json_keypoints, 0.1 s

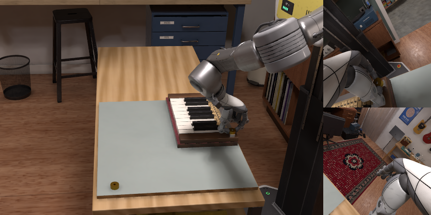R 596 -319 592, 0 0 -100, 100 0 0, 104, tips 9 -10 133, 25 112 135, 7 113 135, -11 113 131. L 384 97 56, -1 0 -100, 100 -3 -1, 6, tips 17 -35 122, 18 -67 123, 7 -47 69, -11 -45 61. Camera 1038 1061 810, -33 -79 -51, -93 37 3
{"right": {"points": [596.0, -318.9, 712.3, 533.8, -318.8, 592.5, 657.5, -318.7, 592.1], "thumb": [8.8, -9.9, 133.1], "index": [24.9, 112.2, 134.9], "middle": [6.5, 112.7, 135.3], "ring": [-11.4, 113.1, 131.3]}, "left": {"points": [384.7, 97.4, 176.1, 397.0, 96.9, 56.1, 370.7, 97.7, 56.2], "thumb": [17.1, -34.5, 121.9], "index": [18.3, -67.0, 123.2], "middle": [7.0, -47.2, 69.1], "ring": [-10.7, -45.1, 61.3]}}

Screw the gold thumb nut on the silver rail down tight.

{"right": {"points": [595.5, -318.2, 712.6, 533.5, -318.1, 592.7, 657.2, -318.0, 592.5]}, "left": {"points": [382.7, 97.4, 177.0, 392.6, 95.9, 57.0, 373.0, 99.9, 57.0], "thumb": [19.5, -58.4, 111.9], "index": [23.3, -44.1, 110.2], "middle": [7.0, -47.6, 68.0], "ring": [-10.6, -45.4, 60.7]}}
